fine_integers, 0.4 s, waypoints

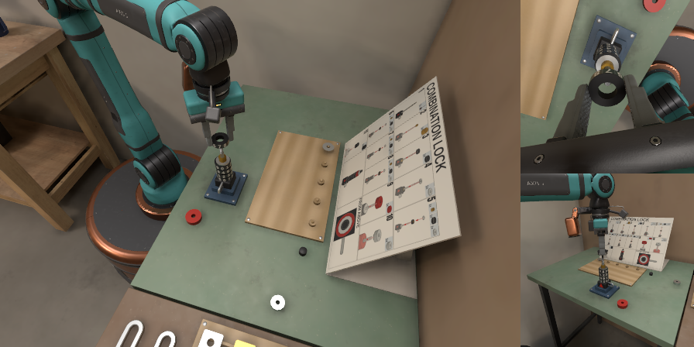R 346 -279 188, 0 0 -100, -96 -28 0, 37. Camera 406 -769 655, 4 63 -78, 100 -6 0
34571,-27871,18841,-25112,18847,68,3749

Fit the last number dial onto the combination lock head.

34528,-27871,14021,-25113,18845,69,3058
